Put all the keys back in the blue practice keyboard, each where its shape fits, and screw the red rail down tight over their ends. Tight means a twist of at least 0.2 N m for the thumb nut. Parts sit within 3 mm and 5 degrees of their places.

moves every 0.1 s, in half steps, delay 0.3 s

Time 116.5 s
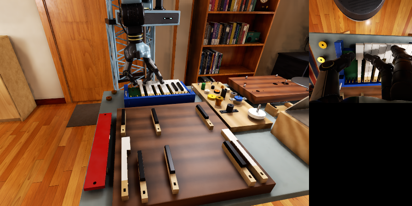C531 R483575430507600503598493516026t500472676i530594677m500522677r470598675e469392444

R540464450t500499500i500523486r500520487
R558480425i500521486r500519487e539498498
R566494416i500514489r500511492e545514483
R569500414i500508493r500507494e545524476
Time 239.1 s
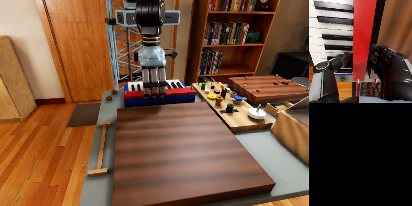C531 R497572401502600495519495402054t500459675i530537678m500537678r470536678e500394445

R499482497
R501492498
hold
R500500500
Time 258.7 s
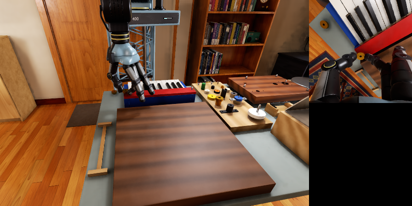C531 R471570396501600500584500446020t500477675i530603673m500521677r470594677e467395442

R497500501502608501500
R497500501502606501500
R499500502499606502500
R497500501499608502500
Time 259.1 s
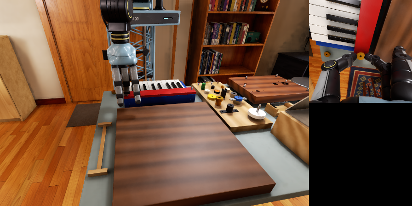C531 R470570396501600500509500400020t500477675i530603673m500521677r470594677e480395441

R497500501500608500500
R497500501500606500500
R497500501502606501500e568516500
R499500502502608501500
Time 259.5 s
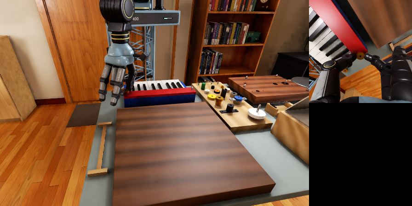C531 R471570397500600500435500424020t500477675i530603673m500520677r470594677e490396441

R499500502501608503500m500484494
R497500501499604502500
R498500499499600502500
R498500499502596501500
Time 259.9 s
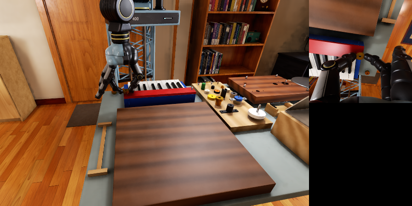C531 R471570397501600500400501494020t500476676i530603673m500519677r470594677e504399442

R497500498502594501500
R496500500501580503500
R496500500499544502500
hold
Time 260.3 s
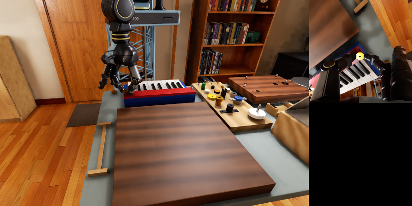C531 R471570397501600500417501556020t500476676i530603673m500519677r470594677e513403442

hold
Rt500512496i500505497m500486495
R496498500502492501500t500505498i500502499m500494498
R494498499500460500500t500499500i500499500m500500501
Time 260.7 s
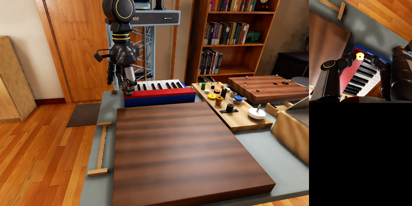C531 R472570397501600500444501583020t500476676i530603673m500519677r470594677e518405443

R494500499500424500500i500498501m500501500
R494500499500404500500t500499500
R497500501500400500500i500497502m500501499e453480497
R501500503500398500500t500499500i500501500m500503500r500504498
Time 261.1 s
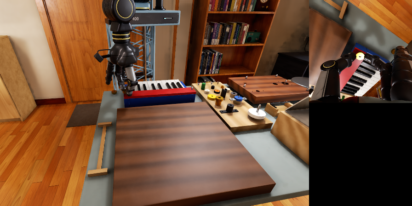C531 R472570397500600500435500576022t500475676i530604673m500520678r470594677e517405442

R501500503500396500500t500498500i500502499m500504500
R499500502501394498500t500498499i500504498
R500498500501392498500
R500500500500392500500i500505496m500501500r500505497
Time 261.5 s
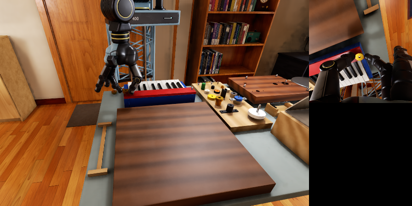C531 R471570397500600500400500505026t500472676i530603673m500522678r470596676e504399442

R502500501500392500500t500501500i500511492m500501500r500514492
R502500501501392498500i500510493m500501500r500516490
R500498500501394498500i500517487m500501500r500515490
R500500500501394498500r500512491
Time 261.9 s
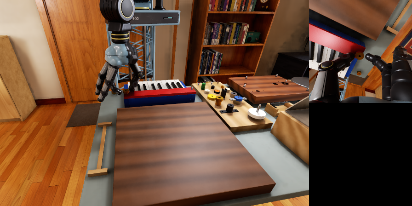C531 R470570397500600500420500440030t500471675i530604673m500525678r470599674e494397441

R501500498500394500500i500509493r500509493
R500500500498392499500r500507495
R500498500499392497500i500505496
R500498500501394498500i500505495
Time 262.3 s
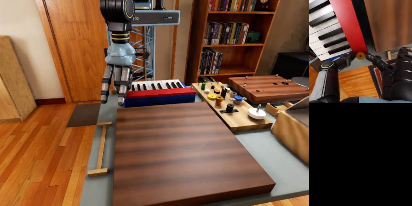C531 R471570397500600500488500401030t500472675i530616665m500526678r470617663e483395441

R500500500500394500500
R502500501500394500500i500504496
R499500502498394499500
R500500500499394497500i500505496
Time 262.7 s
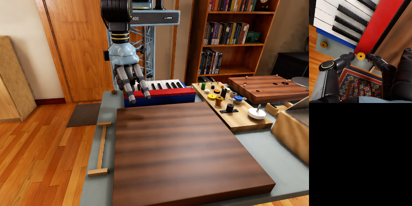C531 R471569396500600500564500423030t500472675i530621660m500526678r470624657e472394442

R502500501501394498500i500505496
R501500498500394500500r500500499
R500500500498392499500e456508503
R500500500498392499500r500501499
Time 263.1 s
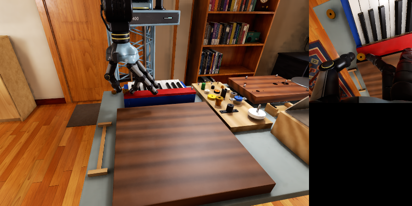C531 R471570397500600500600500492030t500472675i530621660m500526678r470624657e461395442

R500500500498394499500
R502500501500394500500
R500500500500394500500
R500500500499394497500
